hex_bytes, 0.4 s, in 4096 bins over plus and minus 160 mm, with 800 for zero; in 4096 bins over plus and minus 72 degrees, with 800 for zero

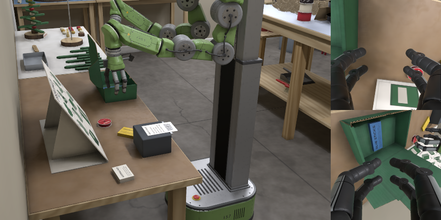R -270 544 1892, -8 71 -70, 24 -67 -70, 14, tips 19 -15 147, 18 15 147, -18 15 147, -18 -15 147. L -212 626 1562, 0 100 1, 49 0 -87, 69, tips 18 43 146, 18 -43 146, -18 -42 146, -18 43 146. Base. Camera 1574, 0 42 91, 100 -1 0

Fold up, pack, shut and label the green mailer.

802804800800800800E3E8008008008008008008008008008008008004C8B5D8288067FF7A167580081F8008007F08008007EE80080081B800800800800
